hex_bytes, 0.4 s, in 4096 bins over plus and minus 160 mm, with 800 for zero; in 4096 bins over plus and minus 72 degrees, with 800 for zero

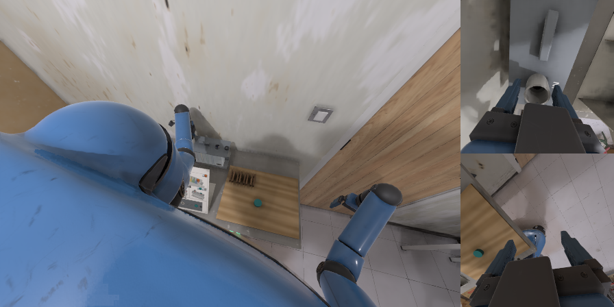R 516 720 181, 0 100 0, 79 0 -62, 94. L -257 763 650, 0 100 0, -23 0 -97, 66. Base. Head 38 55. Camera 936, 0 82 57, 100 0 0

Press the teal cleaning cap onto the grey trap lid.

8008008008008008000008027FE76A8008008004D1800800800800800
